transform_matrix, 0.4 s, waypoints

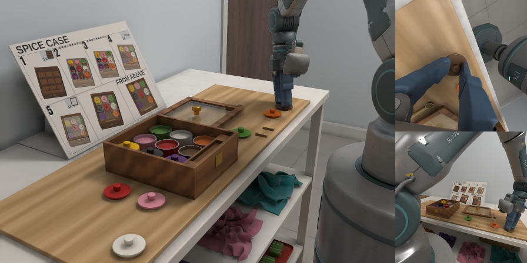R 460 -248 836, -22 14 -97, -82 51 26, 24. Base. Camera -175 806 1270, 63 -66 -41, -72 -69 0
matrix: -0.529 -0.819 -0.222 0.460 -0.849 0.510 0.140 -0.248 -0.002 0.262 -0.965 0.836; gripper: 0.024
base: 0.000 0.000 0.000

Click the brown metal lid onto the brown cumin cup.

matrix: -0.529 -0.820 -0.220 0.460 -0.849 0.510 0.139 -0.247 -0.002 0.260 -0.966 0.831; gripper: 0.008
